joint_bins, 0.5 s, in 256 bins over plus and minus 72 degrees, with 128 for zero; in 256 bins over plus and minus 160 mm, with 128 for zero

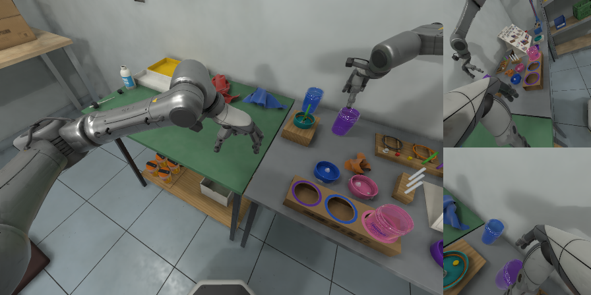R joints 94 71 -113 65 -86 41 -138, 760 -487 190, -1 0 -100, 92 -40 -1, 96, tips 9 -5 134, 25 106 137, 7 107 136, -11 43 71. L joints 61 36 -52 126 73 -73 9, 495 -46 191, 0 0 -100, -9 100 0, 96, tips 9 5 134, 26 -107 135, 7 -107 136, -11 -43 71. Torso joints 731. Base. Camera 135 -2 607, 66 0 -75, 0 -100 0

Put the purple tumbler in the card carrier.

121 125 125 116 134 124 127 237 128 128 128 128 128 128 128 128 128 128 128 128 128 128 128 128 128 128 128 236 128 128 128 128 128 128 128 128 128 128 128 128 128 128 128 128
